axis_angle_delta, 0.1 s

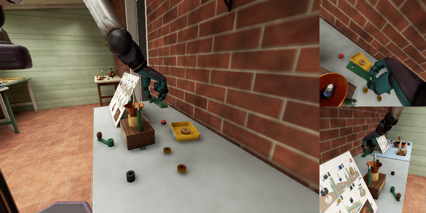R 475 -386 202, 3 -1 -100, 93 -37 3, 19, tips 15 29 124, 24 63 125, 7 63 125, -10 43 56, -22 41 51. Base. Camera 98 -793 348, 67 68 -31, 71 -71 -2

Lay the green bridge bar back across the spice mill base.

position: -0.1 5.1 4.5; rotation: 0.62 -0.76 -0.20 0.4; gripper: 0.4; thumb: 0.1 1.5 -0.5; index: -0.1 -0.8 -0.2; middle: -0.1 -0.8 -0.3; ring: 0.0 0.0 0.0; little: 0.0 0.0 0.0
base: 0.0 0.0 0.0
